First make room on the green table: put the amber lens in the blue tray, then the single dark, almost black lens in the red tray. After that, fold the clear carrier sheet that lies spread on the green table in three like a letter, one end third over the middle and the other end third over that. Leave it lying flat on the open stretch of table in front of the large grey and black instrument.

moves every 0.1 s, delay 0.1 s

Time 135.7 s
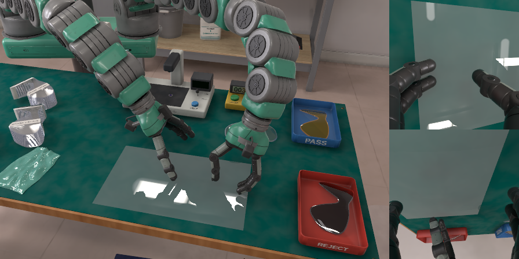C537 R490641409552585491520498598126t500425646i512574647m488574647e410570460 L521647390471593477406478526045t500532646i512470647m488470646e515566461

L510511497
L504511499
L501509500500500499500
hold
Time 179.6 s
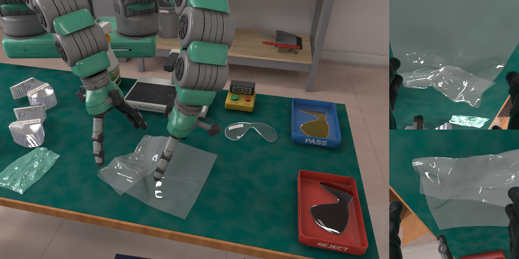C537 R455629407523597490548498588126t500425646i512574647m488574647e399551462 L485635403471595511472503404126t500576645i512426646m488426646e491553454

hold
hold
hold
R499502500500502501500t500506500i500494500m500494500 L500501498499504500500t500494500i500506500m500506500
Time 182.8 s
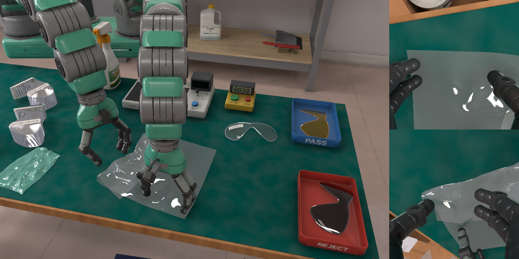C537 R448640407513599493572496570050t500466646i512533647m488533647e401555461 L483653383498600492409502541084t500551646i512450647m488451647e481570451

Lm500499500
hold
Lm500498500
hold
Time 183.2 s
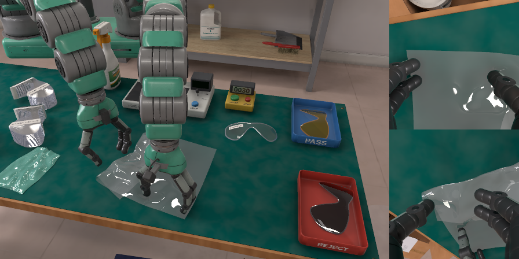C537 R448640407513599493572496570050t500466646i512533647m488533647e401555461 L483653383498600492409502541084t500551645i512450647m488451647e481570451

hold
hold
R500508500500498500500
R501516499500496500500
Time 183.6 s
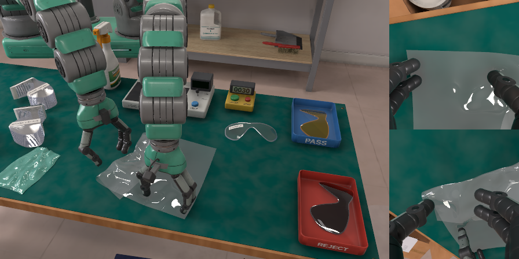C537 R448640407513599493572496570050t500466646i512533647m488533647e401555461 L483653383498600492409502541084t500551645i512450647m488450647e481570451

R502519499500495500500
R503515499500495500500
R504512498500494500500
R505511498500492500500
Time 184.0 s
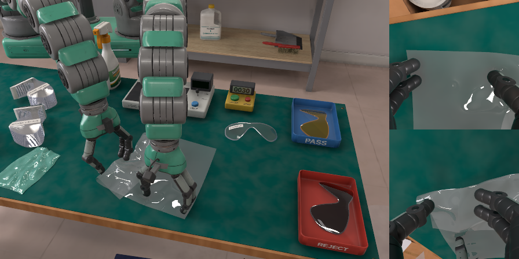C537 R448647407513599494567496574050t500466646i512533647m488533647e401560459 L483653383498600492409502541084t500551645i512450647m488450647e481570451

R506510498500489500500
R507507497500488499500
R507507497500490499500
R506506498500492500500 Lm500499499
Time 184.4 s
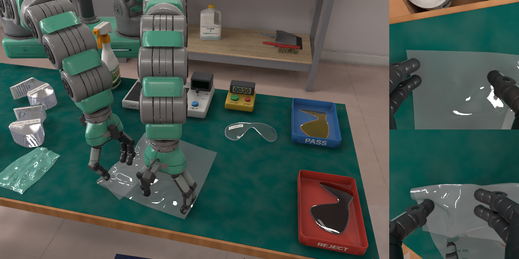C537 R451650406513599496556496583050t500466646i512533647m488533647e401569456 L483653383498600492409502541084t500551645i512450647m488450647e481570451

R504505499499495500500
R503503499499497500500
R501503500
Lm500501501
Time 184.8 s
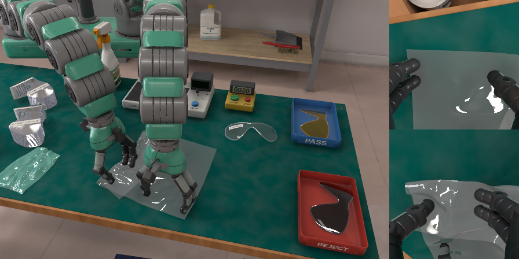C537 R452652405514599497549496587050t500466646i512533647m488533647e402574455 L483653383498600492409502541084t500551645i512450647m488449646e481571451

Rt500499500
Lt500499500
hold
hold
Rt500499500
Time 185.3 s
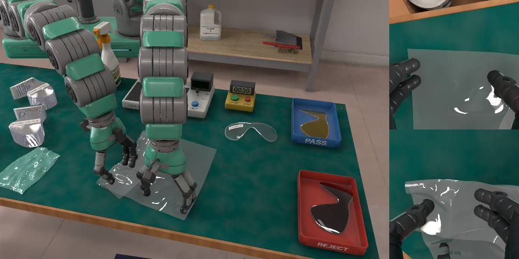C537 R452652405513599496548497587050t500466645i512533647m488533647e402574455 L483653383498600492409502541084t500551645i512450647m488450647e481570451

hold
Ri500501500 Lm500501500
L500500500t500496500i500503500m500503500
Rt500498500 L501495500500499501500t500491500i500508500m500509500
L503487499500497503500t500489500i500511500m500512500e508501500
L507475498501495506500t500491500i500512500m500512500e512496498
L512468500502493508500t500494500i500512500m500512500e515487496
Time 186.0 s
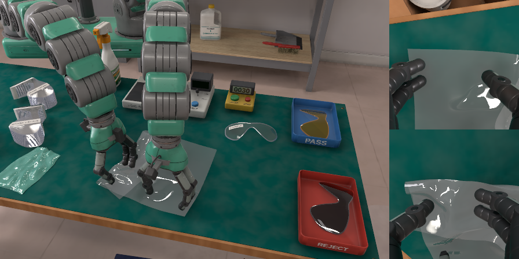C537 R452652405513599496548497587050t500466645i512533646m488533647e402574455 L484649383496600492408499538067t500542645i512458647m488459647e482570451

L520471508504491511500t500494500i500505500m500505500e522479500
L526481517505489514500i500505500m500505500e530478506
L530490524505489515500t500495500i500504500m500504500
L531493526504488515500t500499500i500501500m500501500
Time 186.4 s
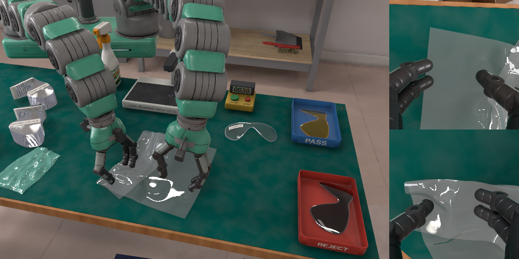C537 R452652405513599496548497587051t500466645i512533646m488533647e402574455 L492639387479598494405481525052t500536645i512466647m488467647e492562452

L532496527505488515500t500488498i500510498m500509498
L531496527505488515500t500497500i500501500m500501500
Rt500499501 L532497527505489515500t500492499i500507499m500507499
Ri500500501 L533498527505488515500t500503501i500497501m500497501
